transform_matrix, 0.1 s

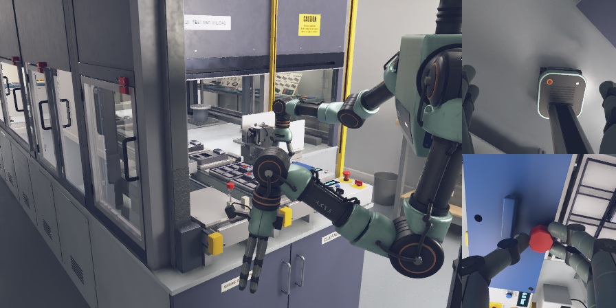R 492 -623 285, 0 0 -100, 93 -38 0, 18, tips 0 -18 145, 12 17 146, -12 17 147. L 428 230 310, 13 1 -99, 2 -100 0, 126, tips 0 75 145, 12 -74 147, -12 -74 147. Base. Camera 278 989 798, 25 -92 -29, -97 -26 0
right matrix: 0.377 0.926 0.000 0.492 0.926 -0.377 0.001 -0.623 0.000 -0.001 -1.000 0.285; gripper: 0.018; thumb: 0.000 -0.018 0.145; index: 0.012 0.017 0.146; middle: -0.012 0.017 0.147
left matrix: 0.991 0.016 0.129 0.428 0.015 -1.000 0.007 0.230 0.130 -0.005 -0.992 0.310; gripper: 0.126; thumb: 0.000 0.075 0.145; index: 0.012 -0.074 0.147; middle: -0.012 -0.074 0.147
base: 0.000 0.000 0.000

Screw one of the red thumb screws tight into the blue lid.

right matrix: 0.762 0.648 -0.001 0.492 0.648 -0.762 0.002 -0.622 0.000 -0.002 -1.000 0.286; gripper: 0.003; thumb: 0.000 -0.002 0.139; index: 0.012 0.007 0.143; middle: -0.012 0.006 0.142
left matrix: 0.991 0.016 0.131 0.428 0.015 -1.000 0.005 0.230 0.131 -0.003 -0.991 0.310
